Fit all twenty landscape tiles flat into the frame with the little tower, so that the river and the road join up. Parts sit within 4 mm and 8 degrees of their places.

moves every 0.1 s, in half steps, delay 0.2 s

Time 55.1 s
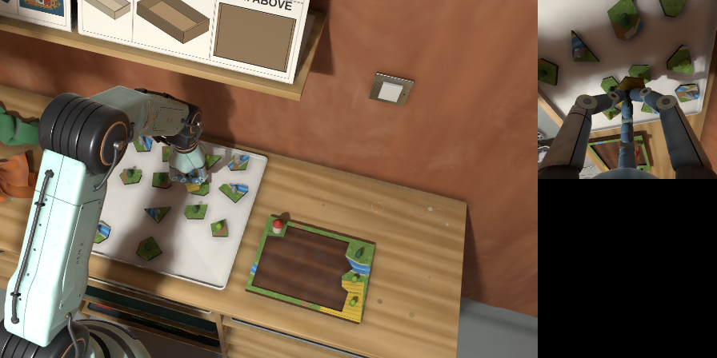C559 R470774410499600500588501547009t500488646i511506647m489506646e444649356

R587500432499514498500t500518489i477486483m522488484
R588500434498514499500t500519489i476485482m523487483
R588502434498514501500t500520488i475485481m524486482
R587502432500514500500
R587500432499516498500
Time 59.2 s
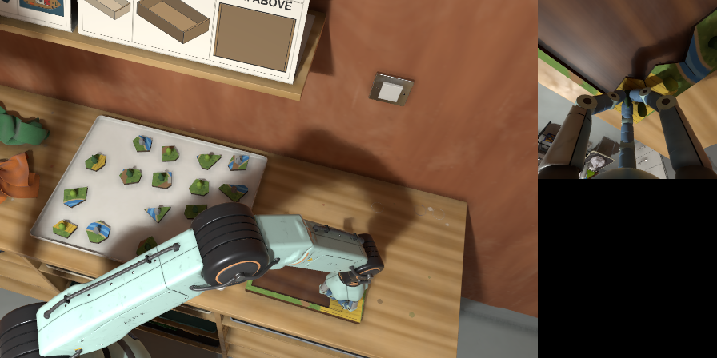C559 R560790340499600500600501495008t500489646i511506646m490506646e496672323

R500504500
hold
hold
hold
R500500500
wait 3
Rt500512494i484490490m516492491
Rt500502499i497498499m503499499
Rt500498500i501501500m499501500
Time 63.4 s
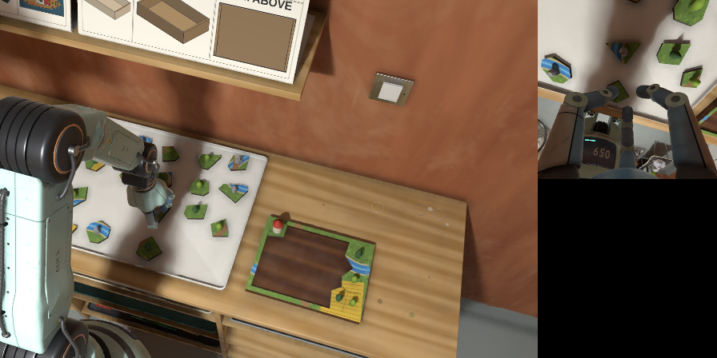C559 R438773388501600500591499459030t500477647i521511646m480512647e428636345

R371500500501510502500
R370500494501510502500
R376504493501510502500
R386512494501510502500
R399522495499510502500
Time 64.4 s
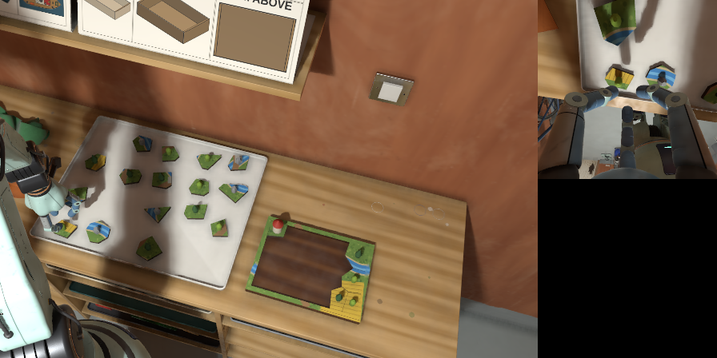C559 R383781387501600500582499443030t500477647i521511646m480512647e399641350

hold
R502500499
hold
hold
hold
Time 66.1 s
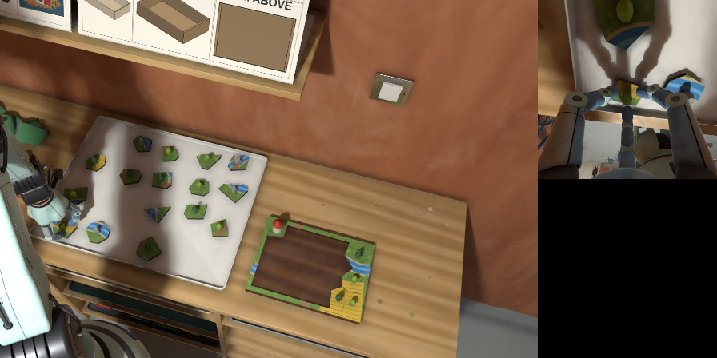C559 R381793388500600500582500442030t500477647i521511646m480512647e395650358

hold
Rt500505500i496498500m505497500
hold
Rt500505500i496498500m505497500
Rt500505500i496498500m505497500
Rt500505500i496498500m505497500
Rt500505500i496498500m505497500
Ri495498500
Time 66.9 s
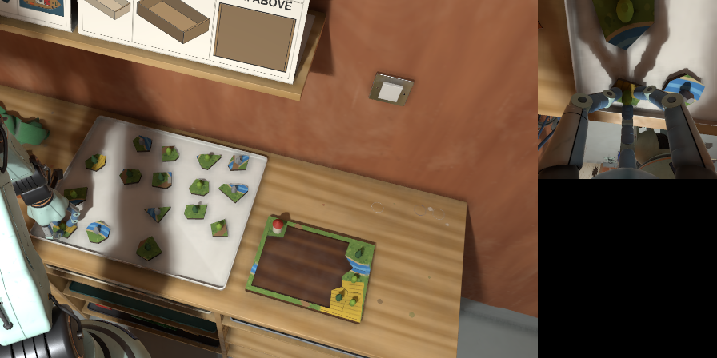C559 R381793388500600500581500442017t500484647i516509647m487508647e395650358

Rt500501500i499500500
Rt500509495i490494494m512493493
Rt500517491i481489487m521487485
Rt500522487i474485481m527484479
Rt500515491i481490488m520488486
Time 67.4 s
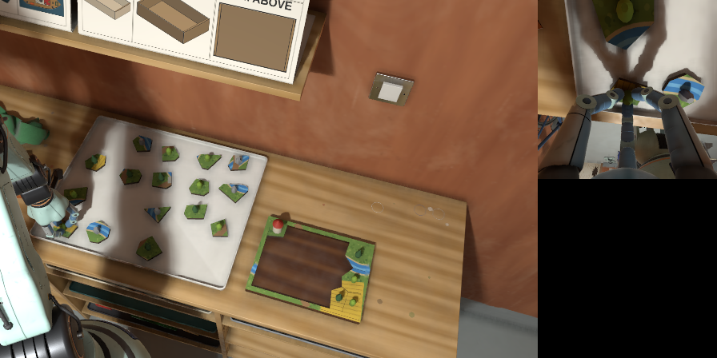C559 R381793388500600500581500442011t500487647i513507646m489507647e395650358

Rt500514492i482490489m518488487
hold
hold
R500484500500508500500
R500464500500516500500
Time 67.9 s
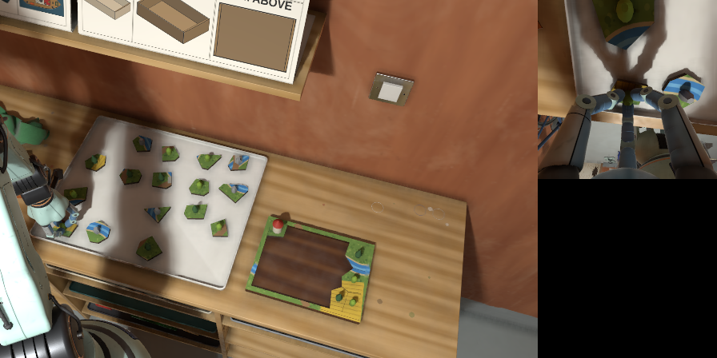C559 R381793388500600500582500442009t500487646i513506646m490506646e395650358

R502444499500518500500
R508432500500518500500
R536430503500518500500t500516492i480490488m519487487
R566440505498518501500t500518490i478489485m521486484
R586464505498520501500t500520489i476488483m524484482
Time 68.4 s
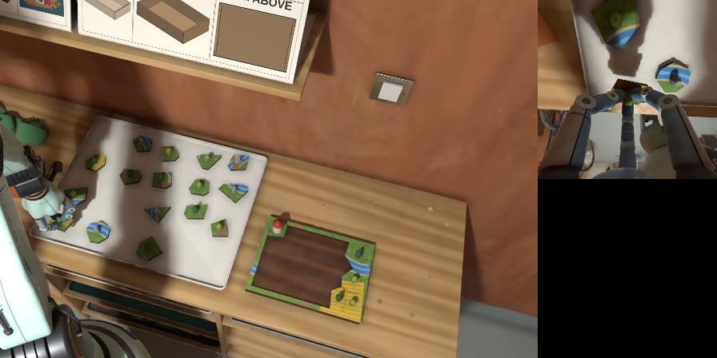C559 R383780388500600501572501431009t500487646i513506646m490506646e401640348

R597486506499518498500t500520488i475487482m525484481
R604496507499518498500
R605500506499518498500
R604502502499518498500
R606500500499518498500
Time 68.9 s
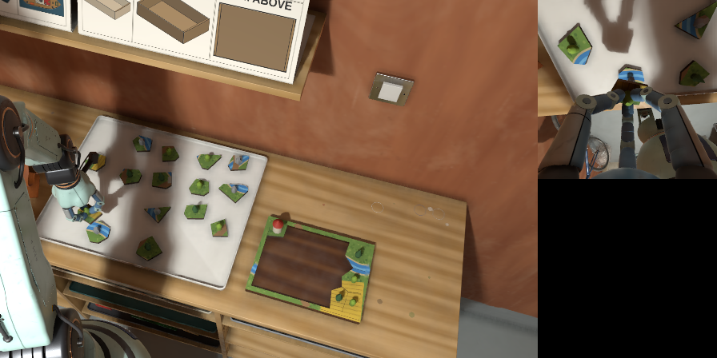C559 R408773389499600500559501419009t500488646i512506646m490506646e415636345

R607500496499518498500
R606502492499518498500
R604502486499520498500
R601500483501518498500
R603500476501518498500
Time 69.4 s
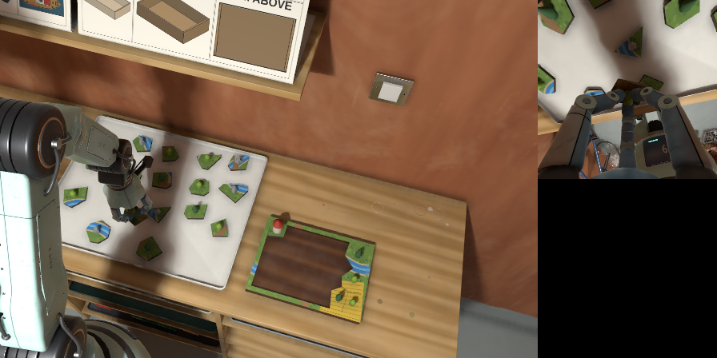C559 R436773387499600500544500410009t500488646i512506646m490506646e429636344

R602502472499518498500
R602502470499518498500
R599500469499518498500m524483481
R600500464499518498500
R598500463499518498500
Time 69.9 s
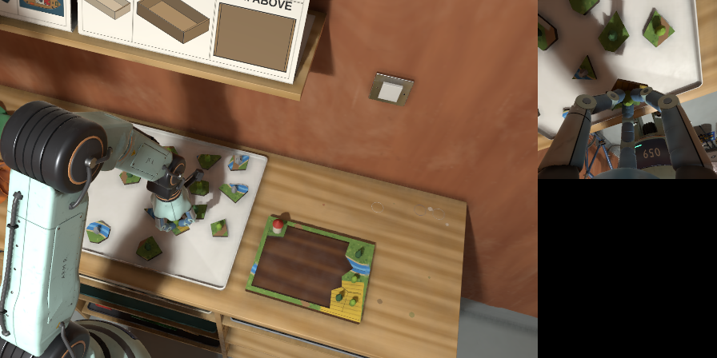C559 R464773380499600500528501404009t500488646i512506646m490506646e443637340

R597500461499520498500
R595502459499518498500
R596502457499518498500
R596500457499518498500
R594500458498518499500
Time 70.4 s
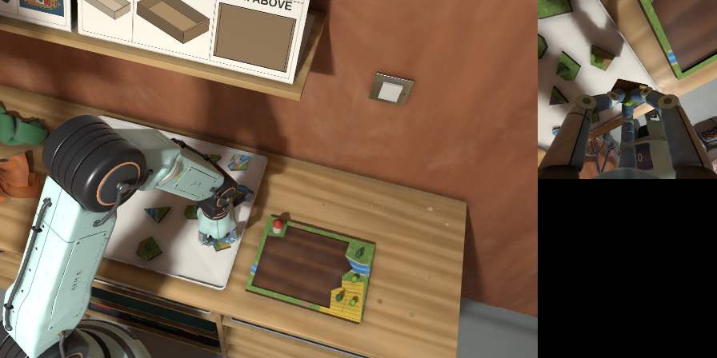C559 R490773369499600501510501401009t500488646i512507646m490506646e456639335

R594500458498518499500
R596502457499518498500
R595502459499518498500t500518490i478488485m522484483
R596500457499518498500t500517491i479489487m520485485
R594500458500518500500t500515492i482490489m518486487
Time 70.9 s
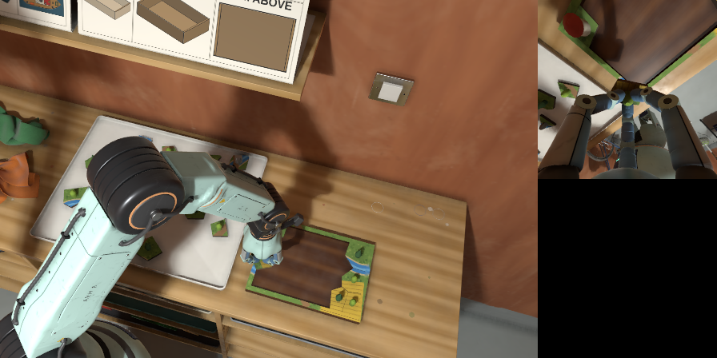C559 R516774357500600500493500400009t500488646i512507646m490506646e469645329

R594504458500520500500
R590510459499520498500t500515492i483491489m517487487
R579516464499518498500
R563520472499516498500t500517490i480489487m520485485
R545518481499516498500t500519489i478488485m522484483
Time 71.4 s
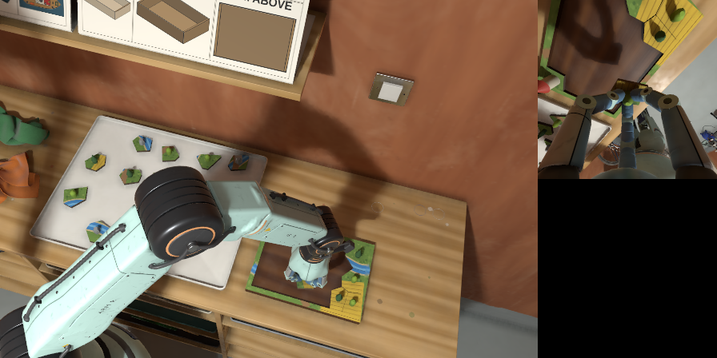C559 R541775345499600500475500403009t500487646i512507646m490506646e483654324

R526512489499514498500t500517491i480489488m520485486
R513506494t500515492i482490489m518486487
Ri483491490m517487488
hold
hold
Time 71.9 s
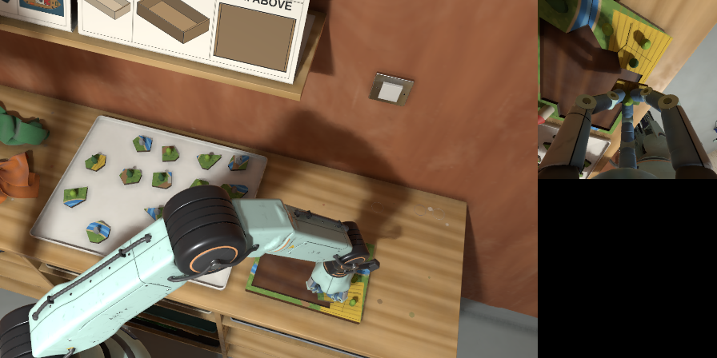C559 R550778341500600500465500406009t500487646i512507646m490506646e487659323

hold
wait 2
R498512501500506500500
R497526503500512500500
R497534505500512500500
R499536504500510500500
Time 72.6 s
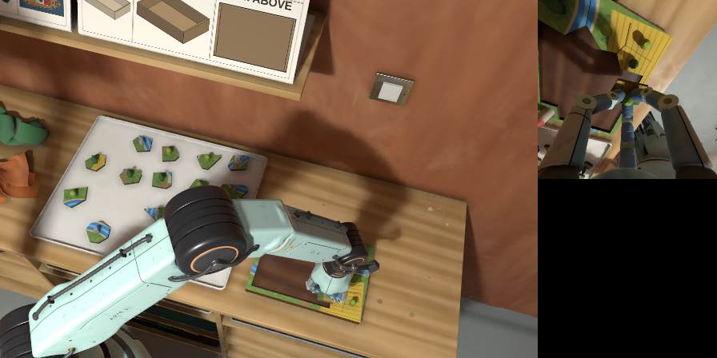C559 R550781341500600500461500408009t500487646i512507646m490506647e488660323

R499534502500506500500
R500526500
R500520500
R500518500
R501512498i483490489
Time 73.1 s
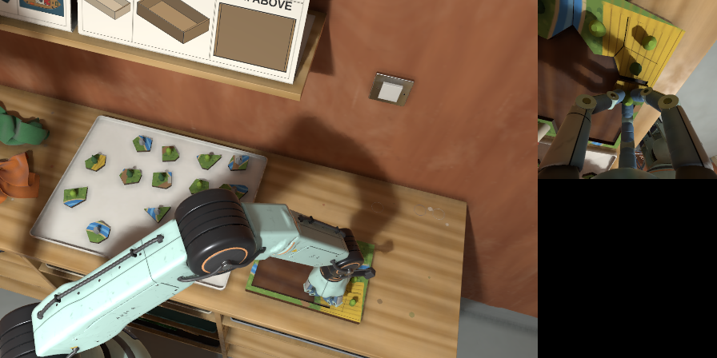C559 R550789342500600500457500410009t500487646i512507646m490506647e491665325

R503506495
R503502495
R503502495
R501504496t500516491i482489488m519487486
R501506498t500518490i480488487m521486485
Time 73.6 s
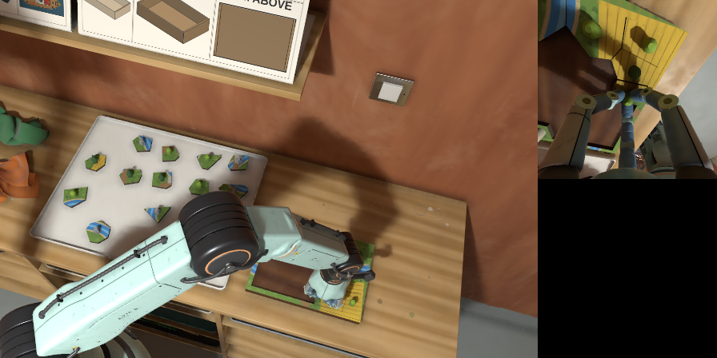C559 R550791341500600500457500410009t500487646i512507646m490505646e492666324

Rt500520488i478487484m523485482
R499502498t500522487i477486483m524484481
hold
Rt500521488
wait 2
Rt500511494i488493493m513492492
Rt500501500i499500500m501500500
Rt500498500i502501500m498501500
Rt500496500i503502500m497502500
Rt500492499i508505500m491505499
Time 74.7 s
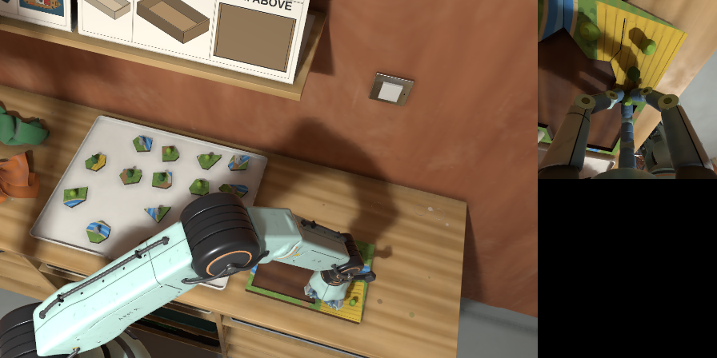C559 R550791341500600500456500410012t500485647i513507646m488506647e492667324

Rt500492500m491506500
Rt500495500i504503501m494504500
Rt500499500
R500492500
R500476500
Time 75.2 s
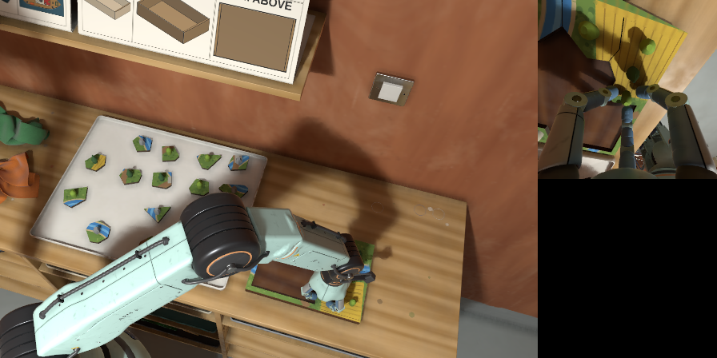C559 R550792341500600500457500410030t500477647i520511646m480511646e492667324

R498456501
R497438503500498500500
R485434521500494500500
R465440547500494500500
R450460568498494501500
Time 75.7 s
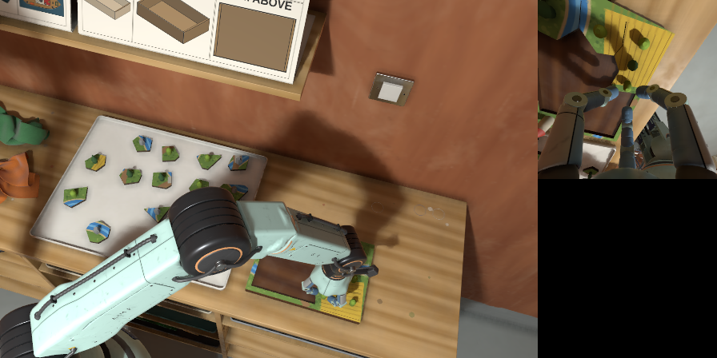C559 R549779343500600500458501409030t500477646i520511647m480511646e487659324

R443480580499494502500
R439494581501494502500
R438500583500494500500
R438500583500494500500
R438500583
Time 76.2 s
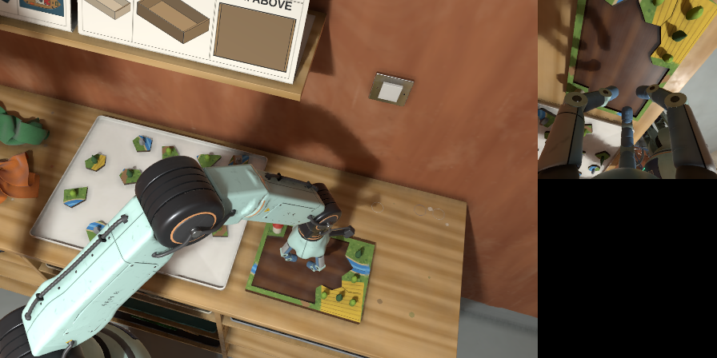C559 R534774364500600499464500407030t500477646i520511647m480511646e476653333

R439500581502496501500
R438500583501494502500
R440500583500494500500
R438500583500494500500
R437500582502494501500
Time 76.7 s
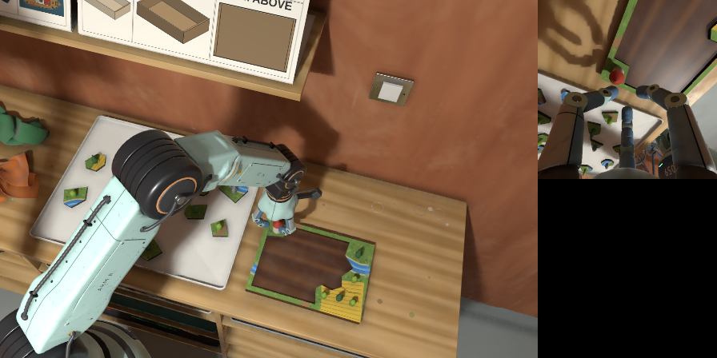C559 R517773387500600499468500405030t500477646i520511647m480511646e468654344

R438500583502494501500
R439506581500494500500
R441516580500494500500
R447526571501494502500
R459534555502494501500
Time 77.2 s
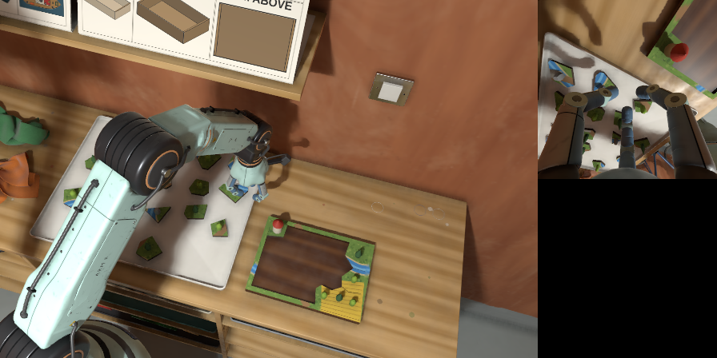C559 R501775409500600499474499404030t500477646i520511647m480511646e459658356

R471534539502494499500
R480526526
R488514516502498499500
hold
hold
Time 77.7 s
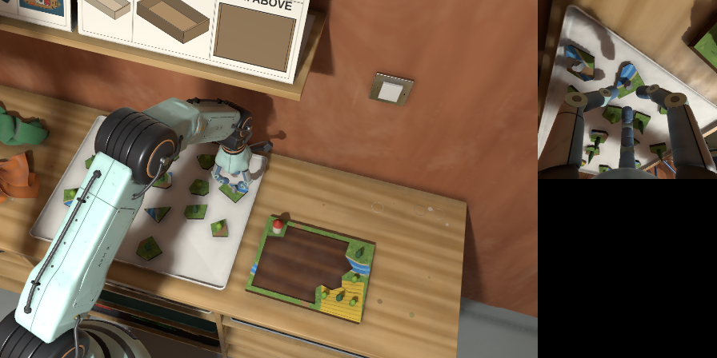C559 R493782419500600500478500403030t500477646i520511647m480511646e457665363

hold
hold
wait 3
R500516494
R501532489
R502542491
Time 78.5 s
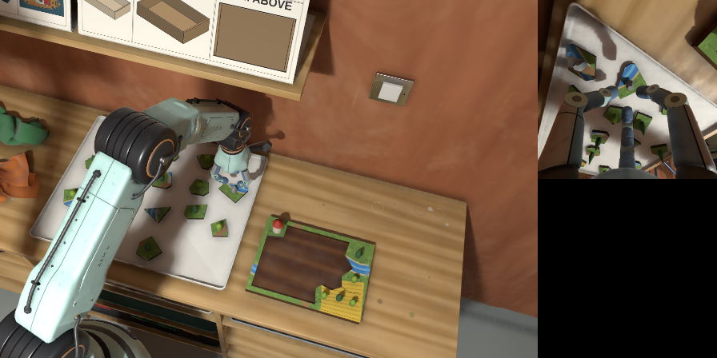C559 R493783419500600500478500402030t500477646i520511647m480511646e457665363

R501544496
R499536498
R500526500
R500512500500500500500
R500504500
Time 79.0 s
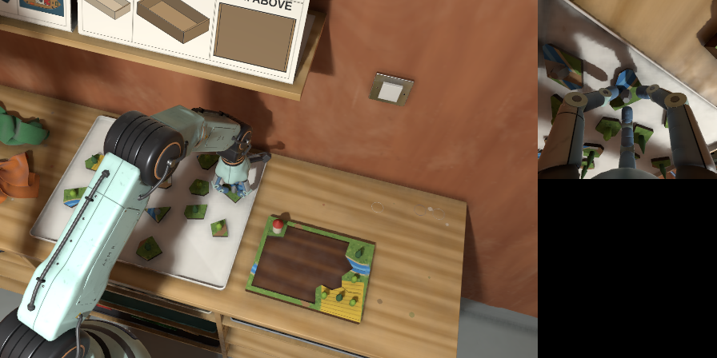C559 R493793418500600500478500403030t500477646i520511647m480511646e459670365

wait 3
Rt500505500i496498500m504498500
hold
Rt500505500i495497500m504498500
Rt500505500i495497500m504498500
Rt500505500i495497500m504498500
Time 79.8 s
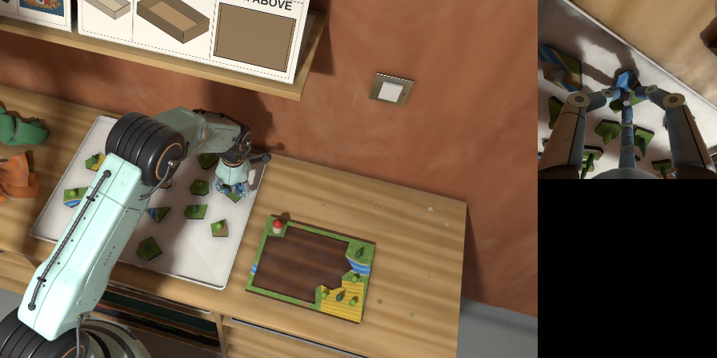C559 R493794418500600500478500403022t500481646i517510647m483510646e459671365

Rt500505500i495497500m504498500
Rt500501500i498499499m501500500
Rt500508496i489494493m510494494
Rt500516491i480488486m520488487
Rt500521487i474485481m526485481
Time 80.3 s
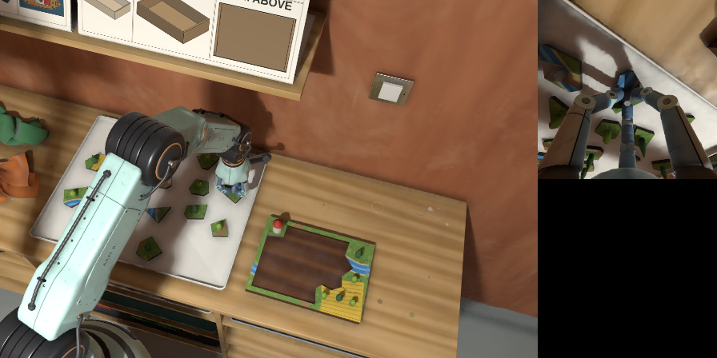C559 R493794418500600500478500403014t500486647i512507647m486508647e459671365

Ri475486482m525486482
Rt500519489i476487483
hold
hold
R500484500500494500500
R500466500500488500500
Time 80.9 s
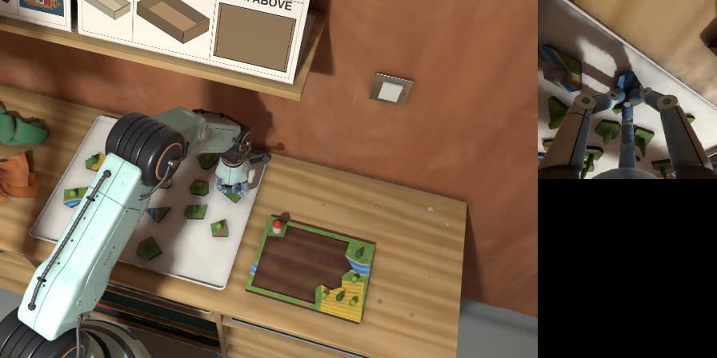C559 R493794418500600500478500403011t500487645i511506646m487508646e459671365

R500446500500488500500
R503432495501488502500
R511428472501488502500
R521436447498488501500
R527458426498488501500
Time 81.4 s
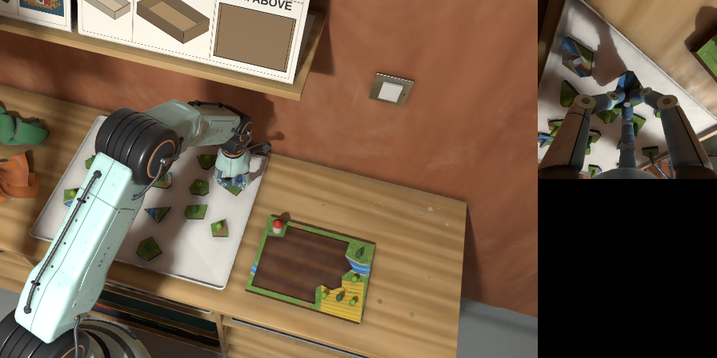C559 R494779415500600501489500401011t500487645i511506646m487508646e457661360

R532482412498488501500
R534494406500486500500
R534498406500486500500
R535500407498488501500
R535500407498488501500
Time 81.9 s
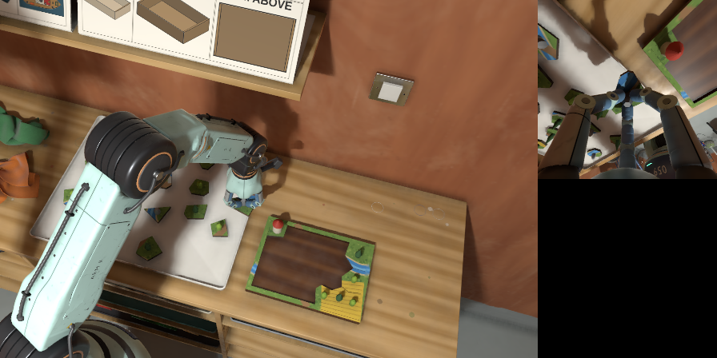C559 R502774392500600501501501400011t500487645i511506646m487508646e460650347

R535500407500488500500
R534500406500488500500i475488483m525485482
R534506406498488499500
R531510410498488499500
R527518424498488501500
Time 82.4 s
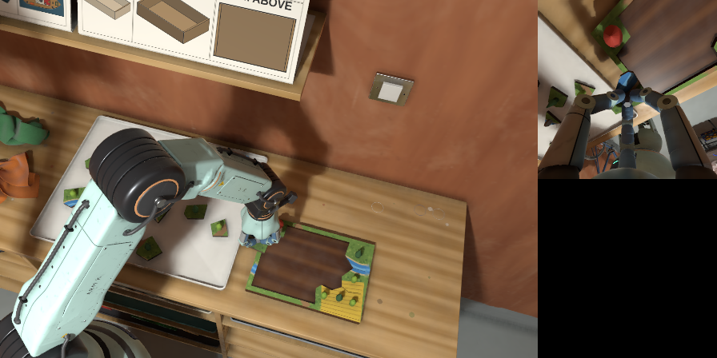C559 R511774366500600500512500401011t500487645i511506646m486508646e465645335

R521522440500488500500
R516520458500488500500
R510512475498490501500
R505506486
R501502496499498498500
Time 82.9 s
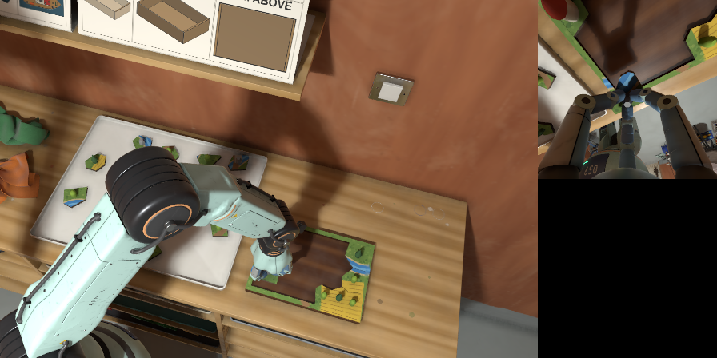C559 R517779351499600500523500403011t500487645i511506646m486508646e471646329

hold
hold
hold
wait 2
R503512503
R506524507
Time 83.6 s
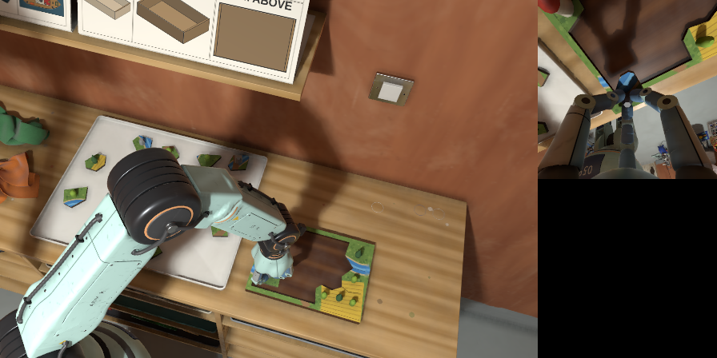C559 R517779351500600500524500403011t500487645i511506646m486508646e471646329

R506534507i476489483
R504538505
R501534502
R500528500
R500522500
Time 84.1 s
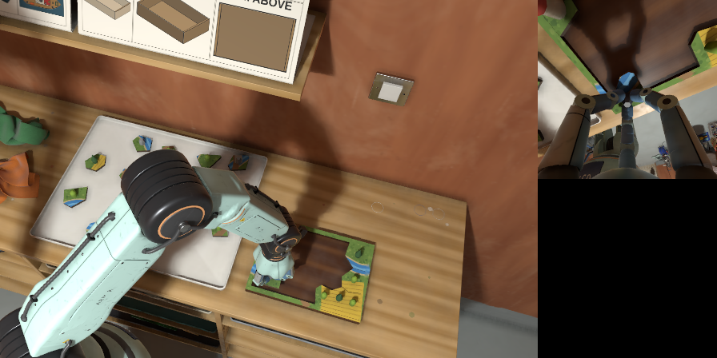C559 R518787352500600500524500403011t500487645i511506646m486508646e476652332

R500518500
R498512499
hold
R495502497
R495500497
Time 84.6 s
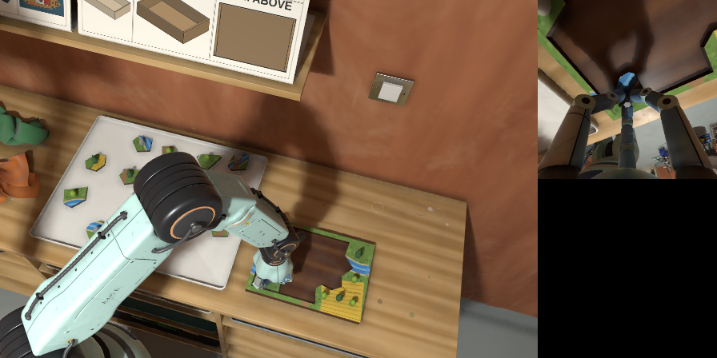C559 R518792352500600500524500403011t500487645i511506646m486508646e478654333

R497502497
R499506498
R500506500
hold
hold
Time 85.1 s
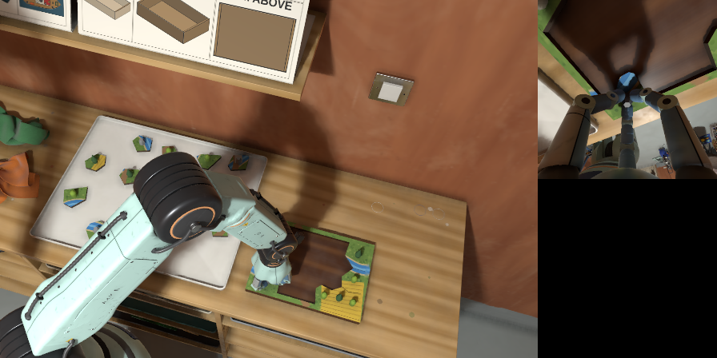C559 R517792351500600500524500403011t500487645i511506645m486507646e478654333

Rt499518489i476490484
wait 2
Rt500509495i487494493m514492492
Rt500500501i500499500m501500500
Rt500498500i502501500m498501500
Rt500496500i503502500m497502500
Rt500493500i507504500m494503500
Rt500492500i508505500m494504500
Rt500493501
Rt500495501i503502501
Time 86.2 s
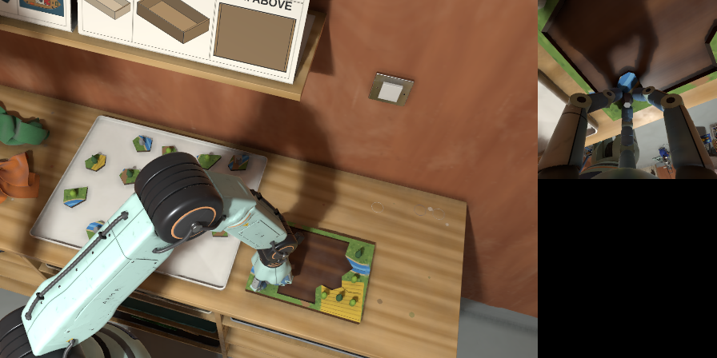C559 R517792351500600500524500403025t500480646i517510646m481511646e478655333

R500492500t500499501m499501501
R500478500t500501500m500500501
R500458500m502499501
R498440501m502499500
R487432514
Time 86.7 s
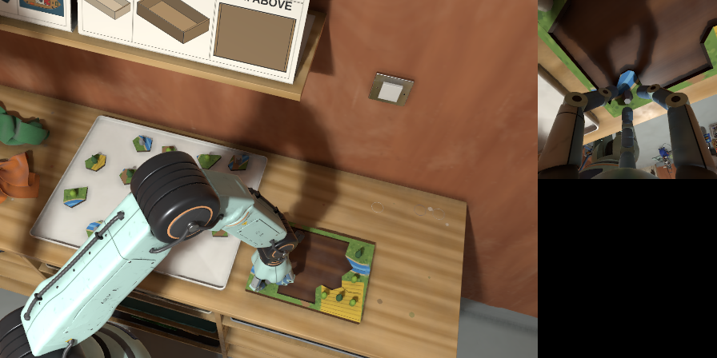C559 R517788351500600500524500403032t500477647i521512647m479512647e475651332

R468436534500502500500
R448452552
R436474563501502502500
R432490569501502502500
R432498569
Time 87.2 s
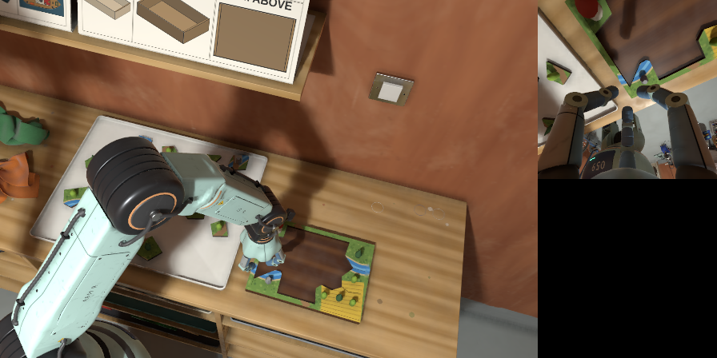C559 R507774362500600500523500403031t500477647i521512647m480512647e463642333

R430500569500502500500
R430500569500504500500
R430500571
R432500569501502502500
R430506569
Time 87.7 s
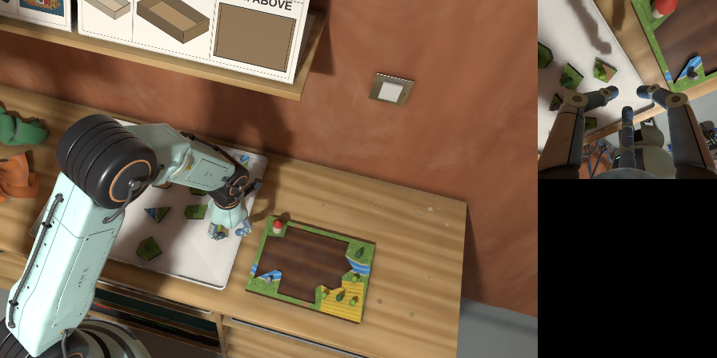C559 R488773381501600500521499402031t500477647i521512647m480512647e453642341

R431514567501502502500
R438522561
R451528549502502501500
R466528534502502501500
R477520523500502500500
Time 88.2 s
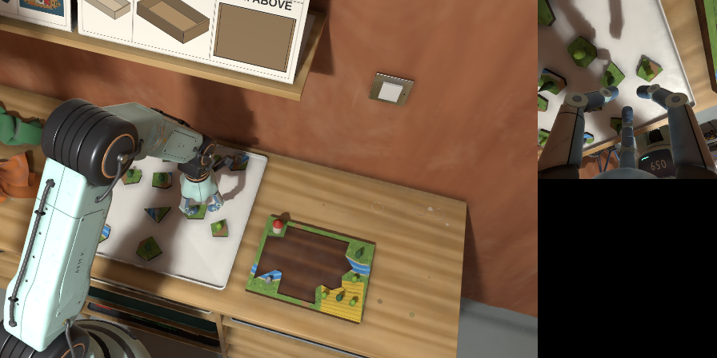C559 R471778398500600500519500402031t500477647i521512647m480512647e446646352

R487512514500502500500
R495506505
hold
hold
hold
